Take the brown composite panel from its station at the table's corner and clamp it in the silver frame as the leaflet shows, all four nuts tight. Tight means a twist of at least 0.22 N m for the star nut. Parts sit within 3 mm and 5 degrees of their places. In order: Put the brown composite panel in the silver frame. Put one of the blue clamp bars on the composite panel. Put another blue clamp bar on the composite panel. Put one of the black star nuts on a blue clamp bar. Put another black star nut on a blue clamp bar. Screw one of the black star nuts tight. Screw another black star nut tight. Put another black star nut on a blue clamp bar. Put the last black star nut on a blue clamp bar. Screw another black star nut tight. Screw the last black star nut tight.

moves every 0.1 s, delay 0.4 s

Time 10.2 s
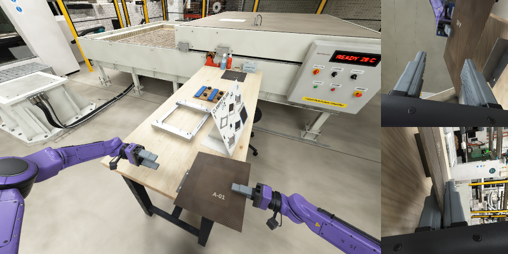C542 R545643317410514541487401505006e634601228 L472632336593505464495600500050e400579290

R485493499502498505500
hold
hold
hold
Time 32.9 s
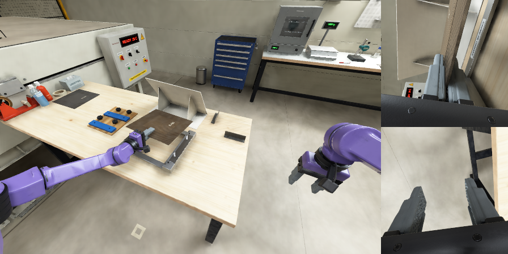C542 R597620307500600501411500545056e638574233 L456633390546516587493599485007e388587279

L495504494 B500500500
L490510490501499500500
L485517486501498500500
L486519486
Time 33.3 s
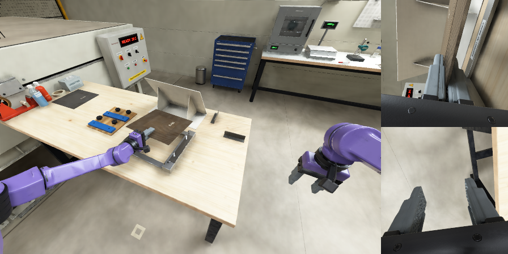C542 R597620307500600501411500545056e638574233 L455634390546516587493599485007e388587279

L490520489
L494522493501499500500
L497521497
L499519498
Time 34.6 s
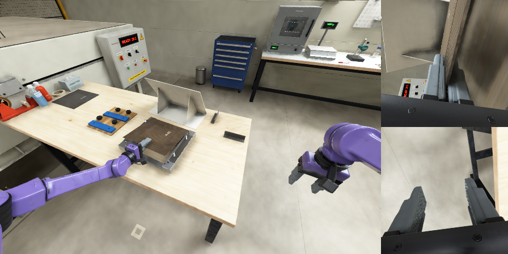C542 R597620307500600501411500545056e638574233 L450648385544517588493599485007e387593276

L501510500
L500510500
L500509500500500500514
L501507500499500501509
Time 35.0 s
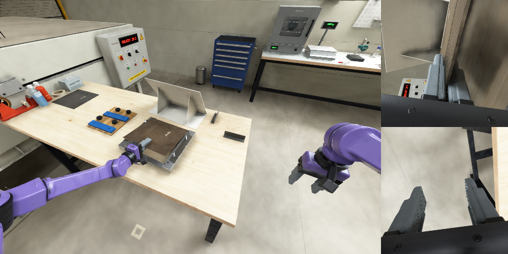C542 R597620307500600501411500545056e638574233 L449649385544516588493599485007e387594277

L501505501498500501500
hold
L500500501499500500511
hold
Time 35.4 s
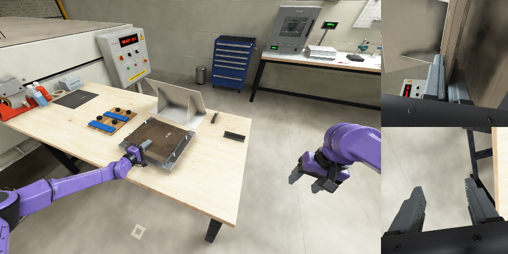C542 R597620307500600501411500545056e638574233 L450652385545514588494599487008e389596278

L500499500
hold
L500499500500500500511
L500500500
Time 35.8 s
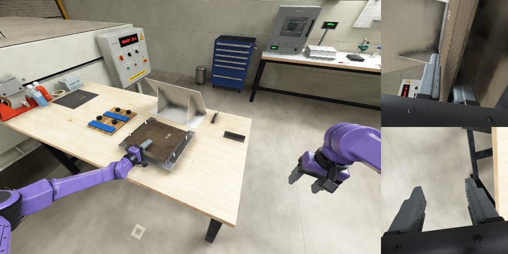C542 R597620307500600501411500545056e638574233 L450653385544516588493599486027e389596278

L500500500500500500511
hold
L500500500500500500512
hold
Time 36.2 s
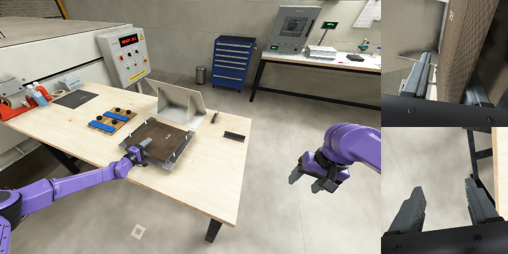C542 R597620307500600501411500545056e638574233 L450653385544516588493599485038e389596278

L500500500500500500511
hold
L500500500500500500511
L500500501
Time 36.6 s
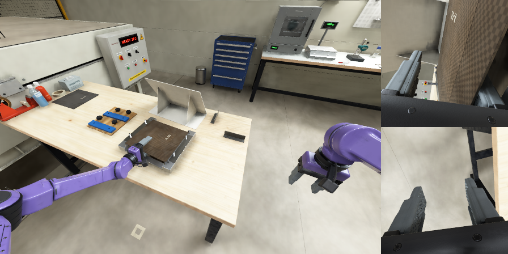C542 R597620307500600501411500545056e638574233 L450653385544516588493599486062e389596278

L501501501
hold
hold
hold
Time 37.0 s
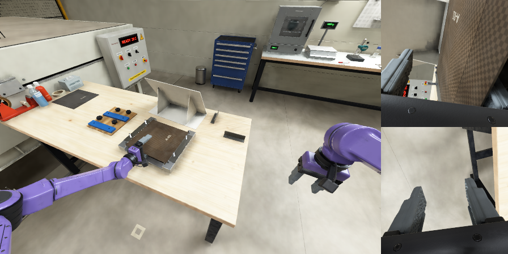C542 R597620307500600501411500545056e638574233 L450653386544516588493599486084e389596278

L496499491
L491498481
L487495472
L486493469500500500503
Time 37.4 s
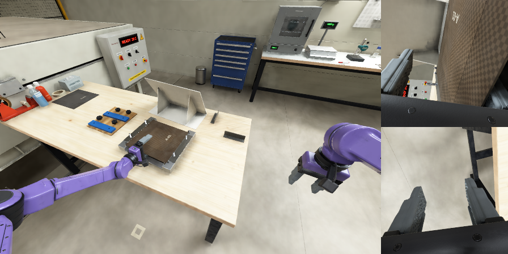C542 R597620307500600501411500545056e638574233 L450653386544516588493599486084e390596279

L485488467
L484482469500500500480
L487465476
L491451484500500500484
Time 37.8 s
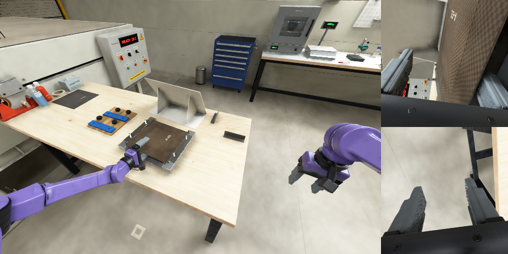C542 R597620307500600501411500545056e638574233 L447652379544516588493599485085e386595275

L495448491
L497458494
L499475497
L500488499
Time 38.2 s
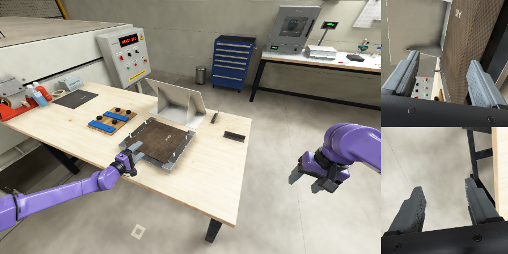C542 R597620307500600501411500545056e638574233 L442645370544516588493599485060e379591264

hold
L500499500
hold
hold
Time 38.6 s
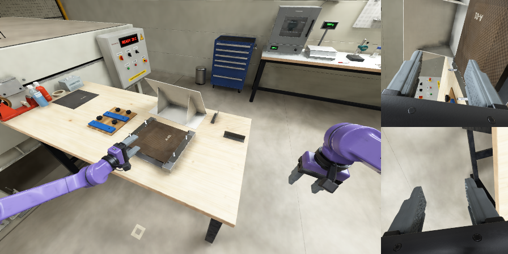C542 R597620307500600501411500545056e638574233 L441632368544517588493599485060e374585257

L501500499500501500500
L504502498497503500500
L508504497494505500500
L512507494489507500500
L515510490485509501500e500489503
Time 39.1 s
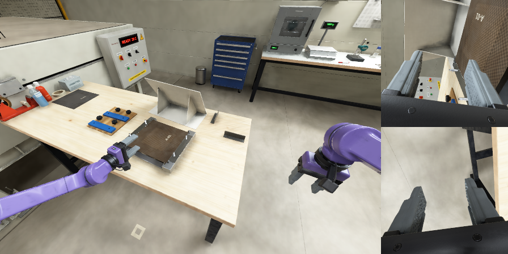C542 R597620307500600501411500545056e638574233 L441631368544516588493599485060e374584257

L515513486480510502500e500485504
L511515481476511504500e500482503
Re500500500 L505518477472509507500e501479502
L496518472469507509500e501475500
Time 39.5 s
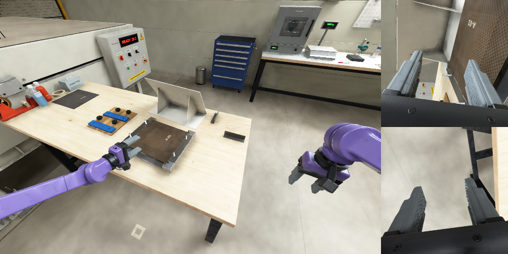C542 R597620307500600501411500545056e638574233 L444633366549523584492597477060e374584257

L485519469467503512500e502473500
L474515465465499514500e502471497
L464512462465495516500e502471495
L454507460466490518500e502472492
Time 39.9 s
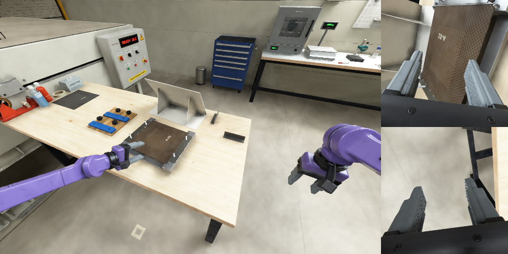C542 R597620307500600501411500546056e638573233 L447639359557548567483586453060e375579258

L447501460467485519500e502473490
L444495460470482520500e503474490
L444489461473480519500
L448486463476479518500
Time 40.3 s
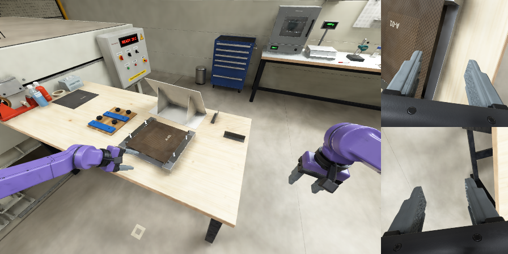C542 R597620307500600501411500545056e638574233 L438643347545579542472557423060e375569257

L454484466480479516500
L462484470483481514500
L471486476487485511500
L480490482491489508500
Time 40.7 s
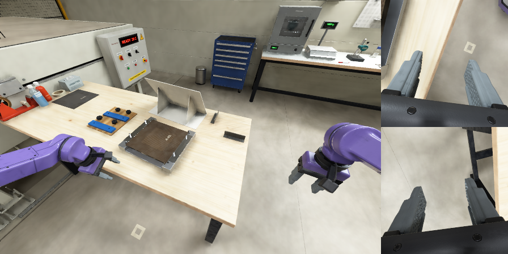C542 R597620307500600501411500545056e638574233 L419641333520596518482522404060e375561252

L488494490495493505500
L494497495
hold
hold
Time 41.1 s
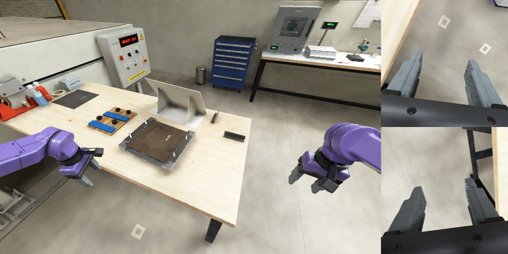C542 R597620307500600501411500545056e638574233 L407636324503600502502502400060e376556248

hold
B500500501
B500500507
B501500516
B501500526
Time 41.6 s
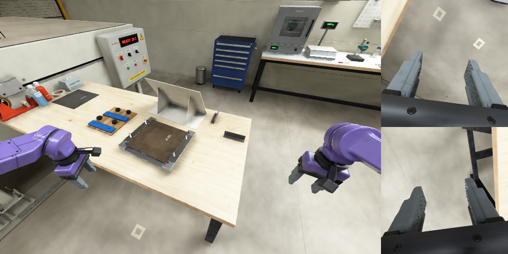C542 R597620307500600501411500545056e638574233 L404635322500600499506499400060e376554247

B502500535
R498500501 B502500544
L499500499 B503500553
B503500560
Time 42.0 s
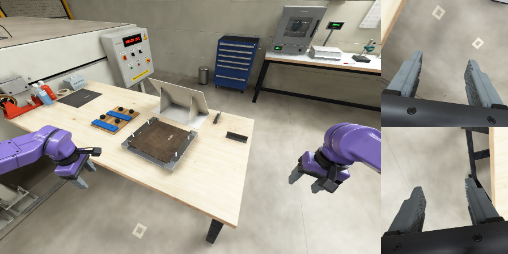C542 R597620307500600501411499545056e638574232 L404635322499600499506499400060e376554249

L499500499 B503500567
B503500572
L499500499 B504500577
B504500581
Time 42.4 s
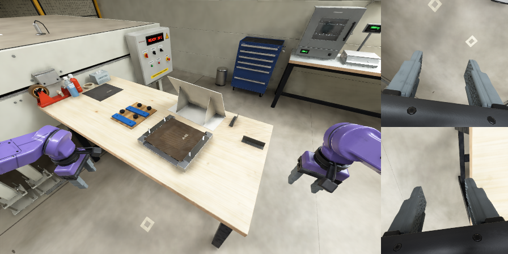C542 R597620307500600501411500545056e638574230 L404635322499600499506499400060e377554250

B504500584
R499500501 B504500586
B505500586
B505500586
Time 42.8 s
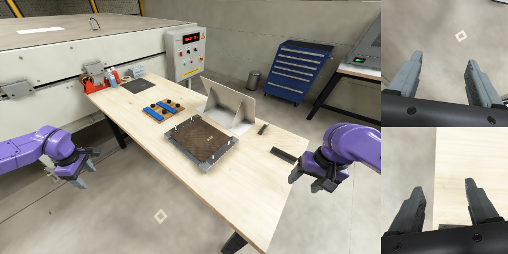C542 R597620307500600501411500545056e638574229 L404635321500600499506499400060e377554250

B504500584
B504500582
B504500577
R501499499 B504500572
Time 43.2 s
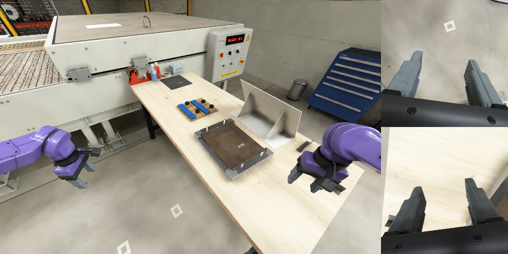C542 R597620307500600501411500545056e638574229 L404635321500600499506499400060e377554250

B503500566
B503500559
R500500499 B503500552
L501500500 B502500543
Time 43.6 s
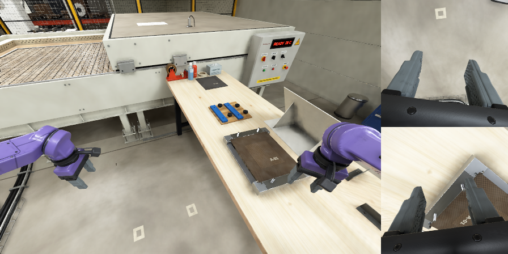C542 R597620307500600501411500545056e638574230 L404635321500600499506499400060e377554250

R501500499 B502500534
B501500524
L501499501 B501500515
R501500499 B501500507
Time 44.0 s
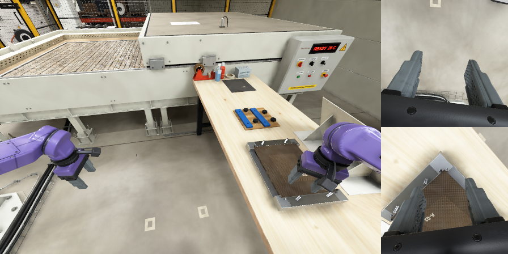C542 R597620307500600501411500545056e638574231 L404635321500600499506499400060e377554249

R501500499 B505500501
L501500501 B511500499
B519500499
B527500500
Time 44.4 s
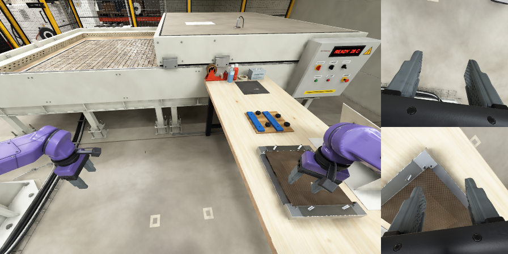C542 R597619307500600501411500545056e638574233 L404635322500600499506499400060e376554247

B535500501
B542500502
B548500502
B554500501
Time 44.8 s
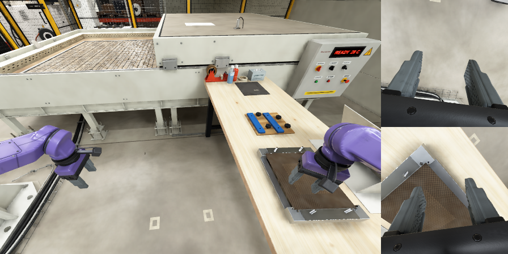C542 R597619307500600501411499545056e638574233 L404635322499600500506500400060e376554247

B559500500
B564500500
B568500500
B572500499
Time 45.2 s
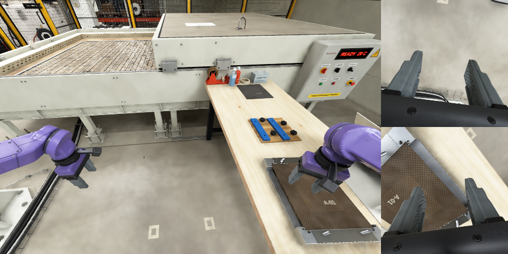C542 R597619307500600501411500545056e638574231 L405635322500600499506499400060e376554245

B574500499
B575500499
L500500500 B575500499
B575500499
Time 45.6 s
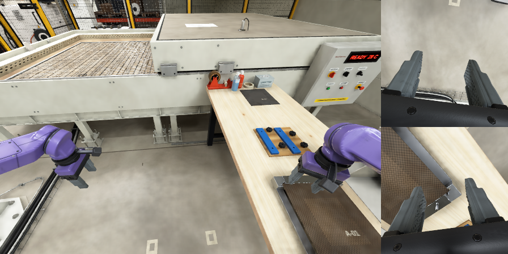C542 R597620307500600501411500545056e638574229 L405635322500600499506499400060e376554244

B575500499
B573500499
B570500499
B566500499
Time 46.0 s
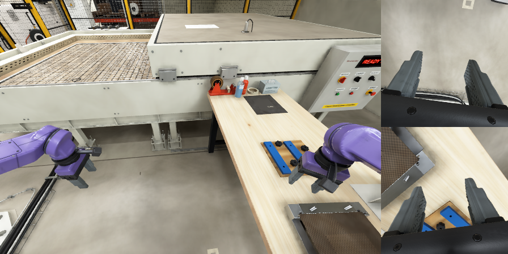C542 R597620307500600501411500545056e638574229 L405635322500600499506499400060e376554243

B562500499
B557500499
B551500499
B545500499
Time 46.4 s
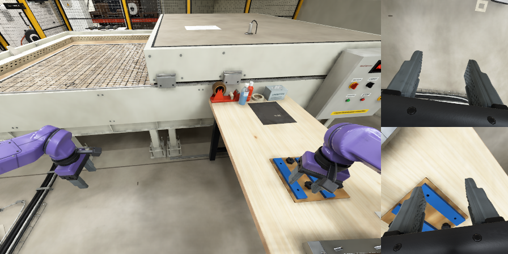C542 R597620306500600501411500545056e638574229 L405635322500600499506499400060e376554243

B538500500
B531500500
B523500500
B516500500
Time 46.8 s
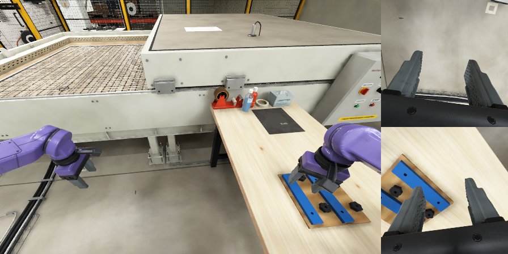C542 R597620306500600501411500545056e638574230 L405635322500600499506499400060e376554244

B508500500
hold
hold
hold
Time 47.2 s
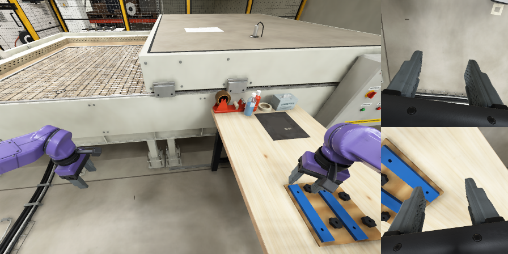C542 R597620306500600501411500545056e638574231 L405635321500600499506499400060e376554246

hold
hold
hold
hold
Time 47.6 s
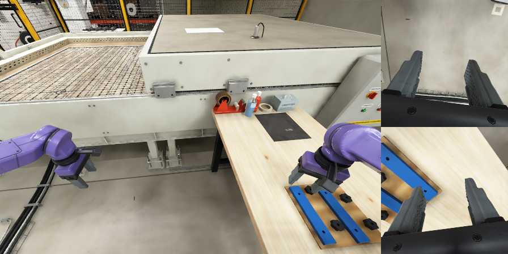C542 R597620307500600501411500545056e638574233 L405635322500600499506499400060e376554248

hold
hold
B501500496
B503500490
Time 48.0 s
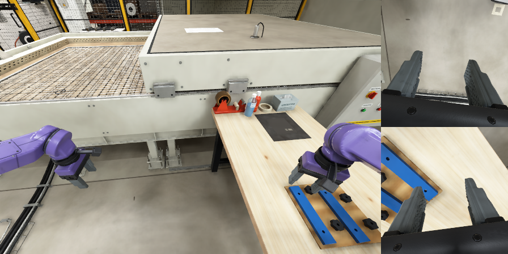C542 R597620307500600501411500545056e638574233 L405635322500600499506499400060e376554247

B505500482
B507500475
R501500500 L501500501 B509500468
B511500462
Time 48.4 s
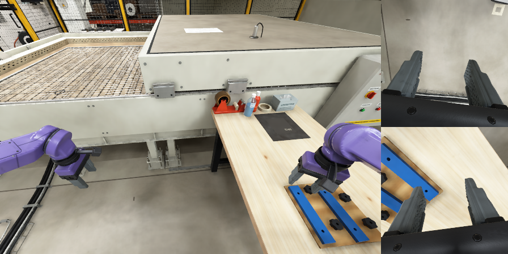C542 R597619307500600501411500545056e638574233 L405635322500600499506499400060e376554247

L501500501 B513500456
B514499450
R501501500 B516499444
B517499439
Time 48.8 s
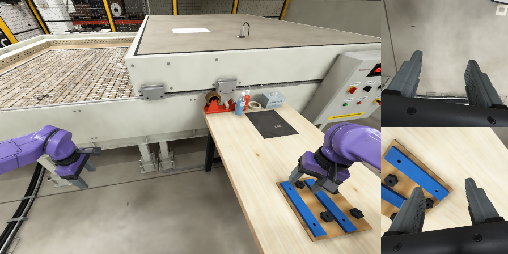C542 R597619307500600501411500545056e638574234 L405635322500600499506499400060e376554245

B519499435
L501500501 B520499430
B521499426
R501500500 B522498422
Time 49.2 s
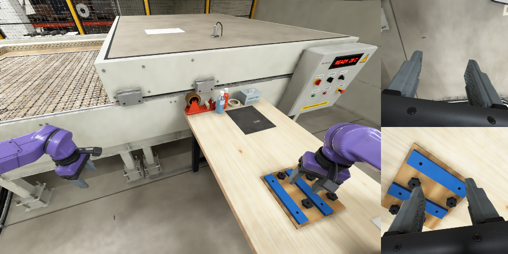C542 R597619306500600501411500545056e638574235 L405635322500600499506499400060e376554244

B523498418
B524498416
B524498415
B525498413
